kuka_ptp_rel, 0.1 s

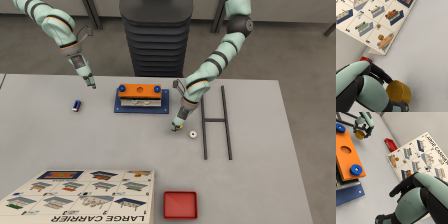R joints 24 59 -32 120 68 -76 48, 428 -228 167, 0 0 -100, 90 43 0, 26, tips 13 13 104, 12 66 105, 5 37 62. L joints 41 23 -43 72 51 -62 34, 554 96 52, -1 0 -100, -90 43 1, 24, tips 13 -14 105, 12 -62 105, 5 -38 53. Torso joints 396. Base. Camera 814 41 792, -39 2 -92, -1 100 3

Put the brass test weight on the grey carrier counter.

R: GRIP(26.8)
L: PTP_REL {A1 -0.16, A2 -0.49, A3 -0.28, A4 -1.34, A5 -0.68, A6 1.44, A7 -0.76}
L: GRIP(8.3)
